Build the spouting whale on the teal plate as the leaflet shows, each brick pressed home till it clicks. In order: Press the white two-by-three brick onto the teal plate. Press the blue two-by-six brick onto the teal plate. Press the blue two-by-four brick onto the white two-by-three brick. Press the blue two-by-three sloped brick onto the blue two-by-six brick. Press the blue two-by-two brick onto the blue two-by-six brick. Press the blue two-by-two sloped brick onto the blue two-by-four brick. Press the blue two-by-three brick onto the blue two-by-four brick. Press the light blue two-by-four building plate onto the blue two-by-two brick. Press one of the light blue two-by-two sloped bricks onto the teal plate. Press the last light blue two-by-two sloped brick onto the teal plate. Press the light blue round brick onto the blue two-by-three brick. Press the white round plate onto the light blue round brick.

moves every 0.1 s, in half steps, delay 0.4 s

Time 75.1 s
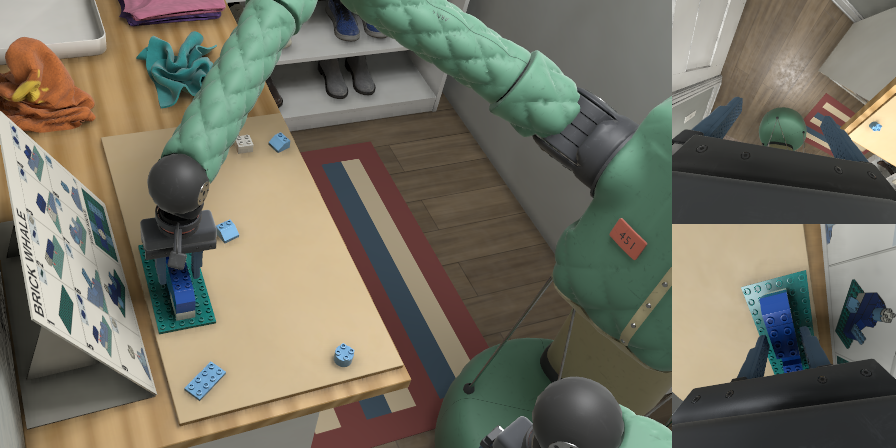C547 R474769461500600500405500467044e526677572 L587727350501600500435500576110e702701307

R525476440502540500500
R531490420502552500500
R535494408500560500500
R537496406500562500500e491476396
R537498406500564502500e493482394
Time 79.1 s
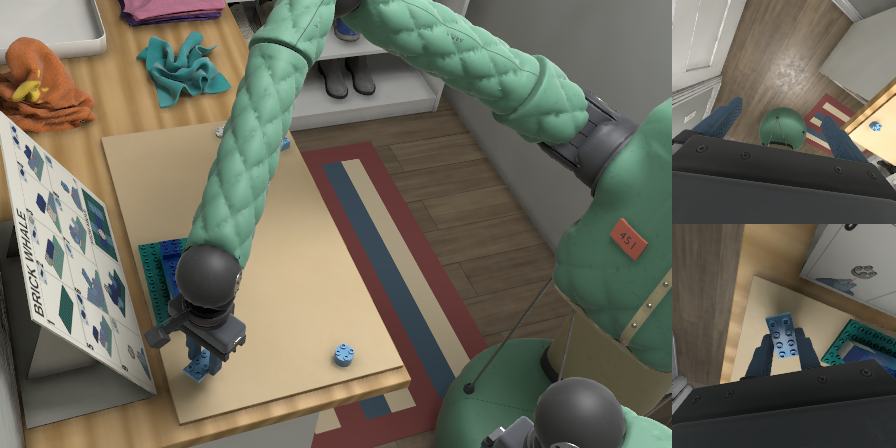C547 R488767424500600501420499560031e526662535 L587727350500600500435500576110e702700307

R453502622502538500500
R457498618502538500500
R457494620502538500500
R465504602500532500500
R475522574500524500500
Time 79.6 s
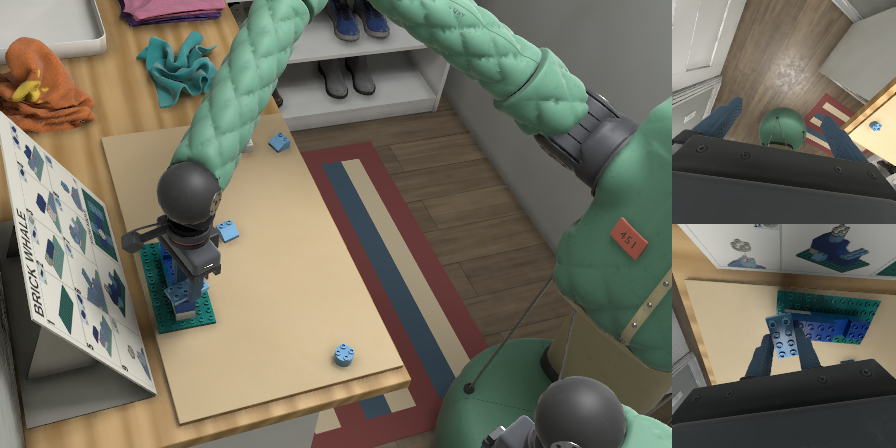C547 R476761454500600500444500583031e530661561 L587727350501600500435500576110e703700307

R486532542502512500500
R498528514502504500500
R504516502
R504504500
hold
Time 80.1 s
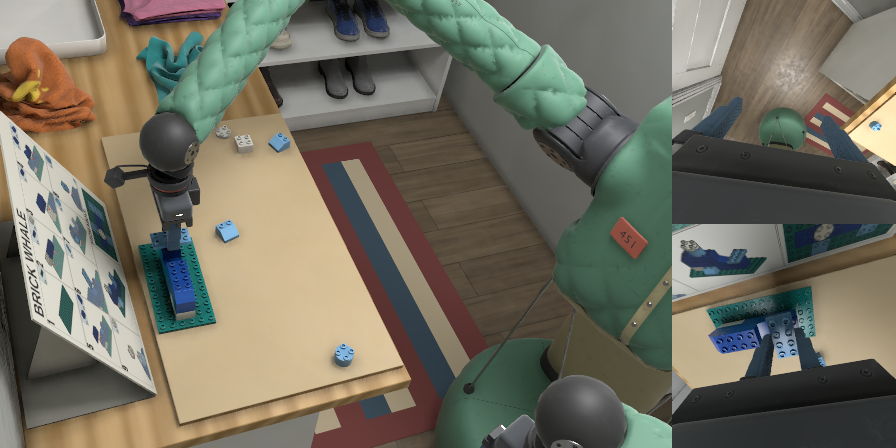C547 R468766477501600500467500594031e533667578 L588727350500600500435500576110e703700307

hold
hold
R502500500
R502504498500502502500
R504504498
